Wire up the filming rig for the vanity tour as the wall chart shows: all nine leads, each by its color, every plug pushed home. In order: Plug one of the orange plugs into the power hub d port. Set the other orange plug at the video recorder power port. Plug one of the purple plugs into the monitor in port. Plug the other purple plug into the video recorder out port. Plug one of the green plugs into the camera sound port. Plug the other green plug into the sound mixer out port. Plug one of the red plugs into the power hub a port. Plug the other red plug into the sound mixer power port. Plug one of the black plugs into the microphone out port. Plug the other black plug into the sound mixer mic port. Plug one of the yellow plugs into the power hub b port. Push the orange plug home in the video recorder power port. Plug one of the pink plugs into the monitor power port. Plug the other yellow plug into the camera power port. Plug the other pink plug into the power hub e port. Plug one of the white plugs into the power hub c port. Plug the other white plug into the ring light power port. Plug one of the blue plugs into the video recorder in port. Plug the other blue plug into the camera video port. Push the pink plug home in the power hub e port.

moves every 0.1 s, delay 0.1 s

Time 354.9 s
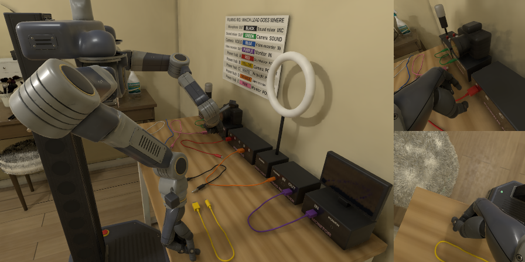C525 R498636362569570484428565474000t530555618i519539621m506545563r490543556l478542551e446528343 L529625507541591506515500401017t516476624i515430625m507457574r490459565l479461559e478549537

L491500487499517503500
L494500487500516503500
L496500488499514503500
L498500490499511502500
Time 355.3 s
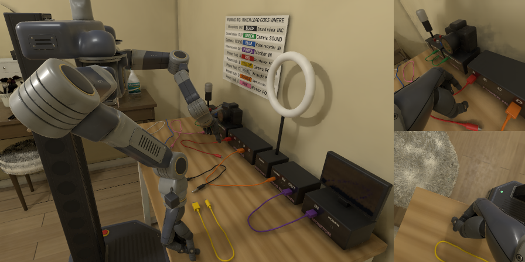C525 R498636362569570484428565474000t530555618i519539621m506545563r490543556l478542551e446528343 L526626501537593496490499400017t516476624i515430625m507457574r490460566l479461559e478546539

L499499493500508501500
L499499494499506501500
hold
hold
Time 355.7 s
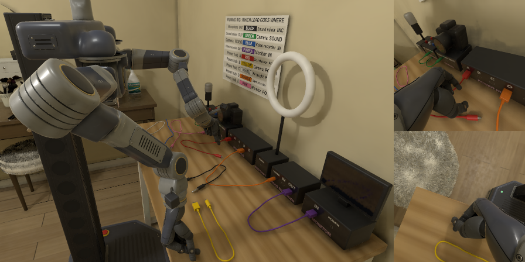C525 R498636362569570484428565474000t530555618i519539621m506545563r490543556l478542551e446528343 L526626498535593492481498402017t516476624i515430625m507457574r490460566l479461559e478545539

L499500500
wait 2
Lt499504501i499495501
Lt499515502i499483502
Lt499527500i499472500
Lt500531498i500471498
